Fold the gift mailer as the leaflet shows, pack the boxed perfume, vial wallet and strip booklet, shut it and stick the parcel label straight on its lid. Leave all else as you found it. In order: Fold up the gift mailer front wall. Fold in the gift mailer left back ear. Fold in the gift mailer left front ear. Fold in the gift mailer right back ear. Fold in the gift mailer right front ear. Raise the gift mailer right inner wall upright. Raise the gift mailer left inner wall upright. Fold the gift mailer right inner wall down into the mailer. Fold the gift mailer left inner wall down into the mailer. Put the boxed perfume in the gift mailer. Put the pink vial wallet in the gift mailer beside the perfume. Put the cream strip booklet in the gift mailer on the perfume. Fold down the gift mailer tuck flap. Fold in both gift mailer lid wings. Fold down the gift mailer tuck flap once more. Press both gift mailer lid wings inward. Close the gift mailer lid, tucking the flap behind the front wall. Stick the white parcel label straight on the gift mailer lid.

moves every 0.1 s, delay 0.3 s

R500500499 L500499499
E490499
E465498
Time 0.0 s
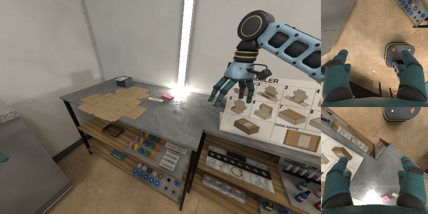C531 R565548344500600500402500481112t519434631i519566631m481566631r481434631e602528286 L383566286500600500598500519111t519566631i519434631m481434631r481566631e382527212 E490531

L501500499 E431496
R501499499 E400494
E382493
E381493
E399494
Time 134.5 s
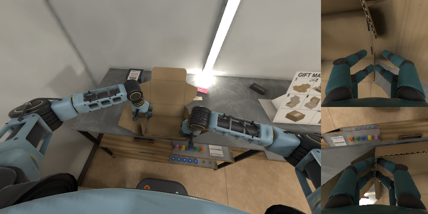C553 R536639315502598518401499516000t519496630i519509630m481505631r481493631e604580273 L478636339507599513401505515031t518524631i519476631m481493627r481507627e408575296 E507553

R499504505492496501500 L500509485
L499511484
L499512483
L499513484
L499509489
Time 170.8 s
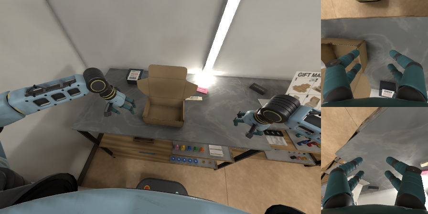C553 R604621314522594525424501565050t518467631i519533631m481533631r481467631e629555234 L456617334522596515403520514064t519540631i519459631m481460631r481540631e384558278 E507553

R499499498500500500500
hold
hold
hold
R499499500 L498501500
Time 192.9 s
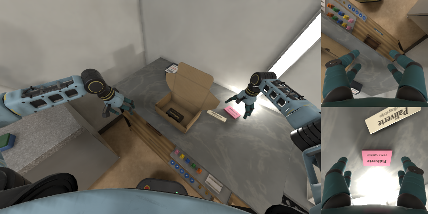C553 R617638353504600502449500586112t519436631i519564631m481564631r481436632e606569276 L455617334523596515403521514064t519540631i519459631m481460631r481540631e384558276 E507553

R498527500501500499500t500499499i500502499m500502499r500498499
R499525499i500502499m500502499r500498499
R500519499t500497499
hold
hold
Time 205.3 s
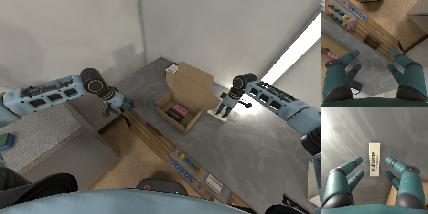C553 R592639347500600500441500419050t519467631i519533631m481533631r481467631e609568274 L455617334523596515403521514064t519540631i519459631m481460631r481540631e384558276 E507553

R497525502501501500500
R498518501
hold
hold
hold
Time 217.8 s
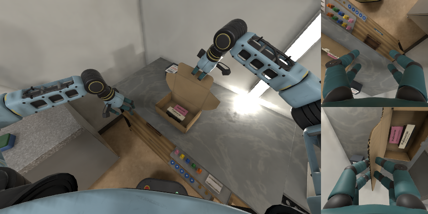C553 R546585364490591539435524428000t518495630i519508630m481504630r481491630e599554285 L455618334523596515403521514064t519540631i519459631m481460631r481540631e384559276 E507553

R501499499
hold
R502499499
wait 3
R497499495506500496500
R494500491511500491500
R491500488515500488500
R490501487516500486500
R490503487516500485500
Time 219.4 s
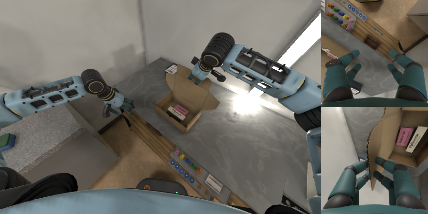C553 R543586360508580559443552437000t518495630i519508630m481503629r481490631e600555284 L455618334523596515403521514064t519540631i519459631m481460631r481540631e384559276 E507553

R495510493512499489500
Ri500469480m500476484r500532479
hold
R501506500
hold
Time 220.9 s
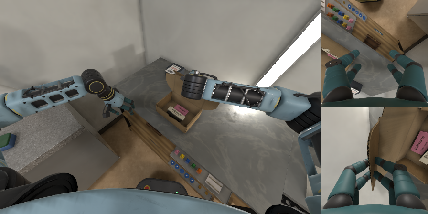C553 R539590356526553581462583458000t518493631i519506629m481503629r481490630e597558287 L455618334523596515403521514064t519540631i519459631m481460631r481540631e385559277 E507553

R499517497513500488500
R500518498513500488500m500474483r500529481
R500518498514500488500
R501518498514501488500
R501518499514501488500m500472481r500527482
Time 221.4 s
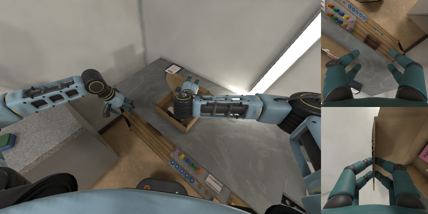C553 R537595355534530589480595476000t518493631i519505630m481505630r481492630e592560289 L455618334523596515403521514064t519540631i519459631m481460631r481540631e385559277 E507553

R502518500513501489500
R502518500513500489500
Rr500525484
R502510500505500496500
hold
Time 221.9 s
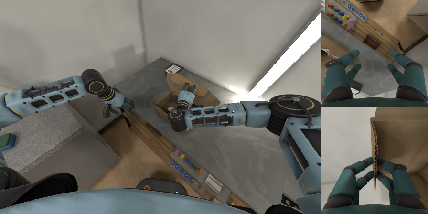C553 R537599355537509592495600493000t518493631i519505630m481507631r481494629e586564291 L455618334523596515403521514064t519540631i519459631m481460631r481540631e385559277 E507553

Rm500469479
hold
hold
R502499499496500506500t500513494i500485492m500483492r500513494
R501495499492500509500t500501500i500501500m500501500r500501500
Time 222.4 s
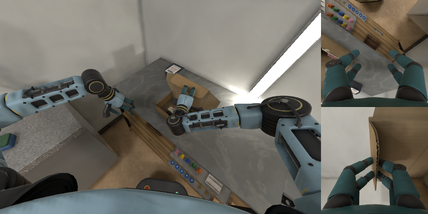C553 R537601355538502593500600498000t518492631i519505630m481507631r481494629e584566292 L455618334523596515403521514064t519540631i519459631m481460631r481540631e385559277 E507553

R501490499488500512500t500498500i500502500m500502500r500498500
R501487499487500513500t500496500i500504500m500504500r500496500
R501485499486500513500t500490499i500511500m500510499r500489500
R501484498486500513500t501480499i500521500m500520499r500476500
R500483498487500513500t501478499i500519501m500517500r500474500
R500481496487500513500t500488500r500478499
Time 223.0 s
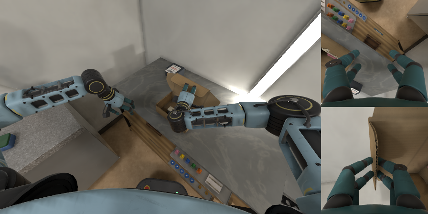C553 R537598354537517591488598486004t518488631i519508630m481510631r481490630e589563290 L455618334523596515403521514064t519540631i519459631m481460631r481540631e384559276 E507553

R498478491488500512500t500498500r500490499
R497475485488500511500r500502500e510486497
R496475479489499511500r500508501
R497478475490498512500r500508501
R500482475491498513500
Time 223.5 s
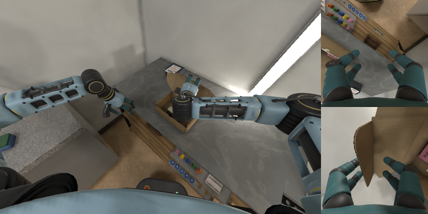C553 R537591352531541586471590468043t518470631i519528631m481528631r481463630e593559288 L455618334523596515403521514064t519540631i519459631m481460631r481540631e384559276 E507553

R504488476492498514500
R506492479492498515500
R508495481492497515500
R508497483492497516500
R509498484492497516500
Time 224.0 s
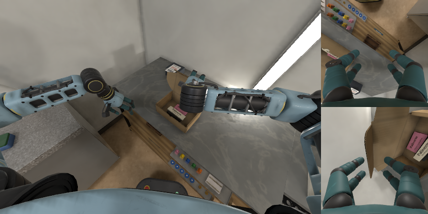C553 R536584344522554581459581457042t519470631i519529631m481528631r481471631e600556284 L455617334523596515403521514064t519540631i519459631m481460631r481540631e384558276 E507553

R509499484492497516500
R510500484492497515500
R510500484492497515500
R510500485492497515500
R507500489494497511500
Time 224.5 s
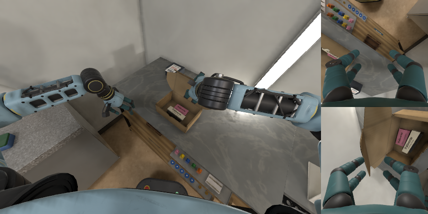C553 R539583338506566575446565447042t519470631i519529631m481529631r481471631e610557276 L455617334523596515403521514064t519540631i519459631m481460631r481540631e384558276 E507553

hold
hold
hold
hold
hold
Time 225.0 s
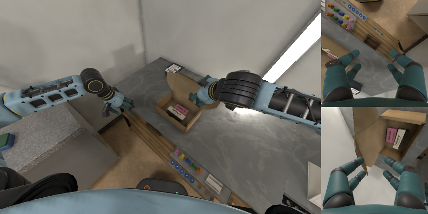C553 R541584333493572569439552440042t519470631i519529631m481529631r481471631e615557269 L455617334523596515403521514064t519540631i519459631m481460631r481540631e384558277 E507553

hold
hold
hold
R500501499
hold
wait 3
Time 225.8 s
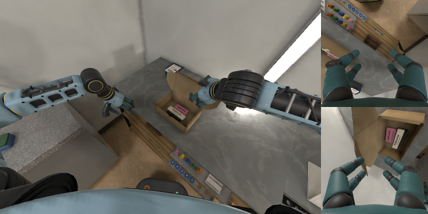C553 R541584333493572569439551440042t519470631i519529631m481529631r481471631e616557269 L455617334523596515403521514064t519540631i519459631m481460631r481540631e384558276 E507553

B501503497
B502510488
B505521474
B508532460
B511541448
B514549438
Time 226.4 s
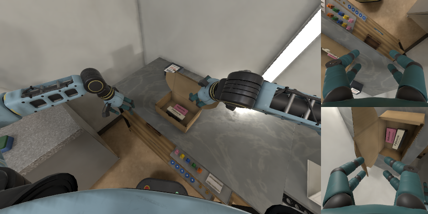C553 R541584334492572569438551440042t519470631i519529631m481529631r481471631e615557271 L454616334522596515403520514064t519540631i519459631m481460631r481540631e384559275 E507553

B516555430
R500500499 B517559424
B518561422
B518561422
B517559426
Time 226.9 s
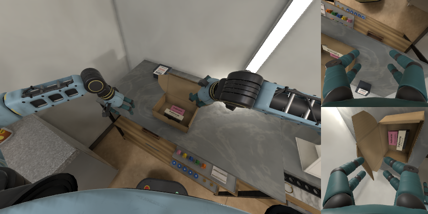C553 R541584334493572569439551440042t519470631i519529631m481529631r481471631e616557269 L455617334523596515403521514064t519540631i519459631m481460631r481540631e384559277 E507553

B516554431
B514548440
B511539450
B508530462
B505519475
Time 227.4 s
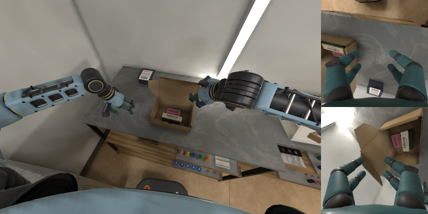C553 R541584333493572569439552440042t519470631i519529631m481529631r481471631e617557269 L455617334523596514403521514064t519540631i519459631m481460631r481540631e385559277 E507553

hold
hold
hold
hold
hold
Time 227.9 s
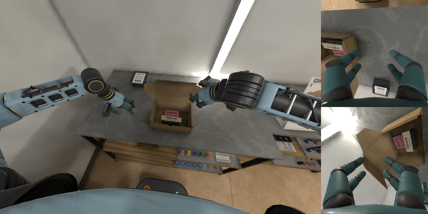C553 R542584333493572569439552440042t519470631i519529631m481529631r481471631e617557268 L455617334523596515403521514064t519540631i519459631m481460631r481540631e385558276 E507553

hold
hold
hold
hold
R508501501498497503500 L502495504503506498500t500489501i500511500m500511500r500489500
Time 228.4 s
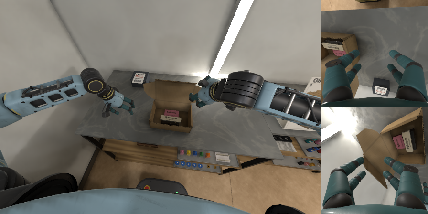C553 R541584333493572569439552440042t519470631i519529631m481529631r481471631e616557269 L455617334523596515403521514064t519540631i519459631m481460631r481540631e384558276 E507553

R516502504495494505500 L503491508506512496500t500494500i500509499m500509499r500491499
R522503506494492508500 L503488512508517495500t500496500i500503499m500503499r500497499
R525503506493491509500 L504486514509520495500t500496500i500505500m500505500r500495500
R525503506493491510500 L504486515509520494500t500491499i500512498m500512498r500488498
R524503506493491510500 L504486515509521494500t500496500i500504500m500504500r500496500
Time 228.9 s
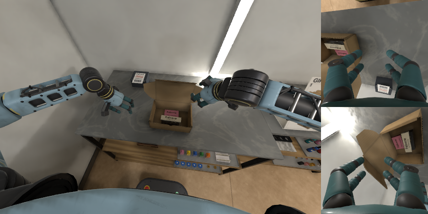C553 R545585335485575565440545434042t519470631i519529631m481529631r481471631e619557264 L456614336528595517406523527051t519533631i519466631m481467631r481533631e384558276 E507553

R525503506493491510500 L503486515509520494500t500493498i500510498m500510498r500490498
R525503507493491510500 L503486515510520494500t500502501i500497501m500497501r500503501
R526504507493490509500 L504487514510520494500
R525504508493490509500 L504487515510521494500
R524503509493491509500 L504488516510521494500
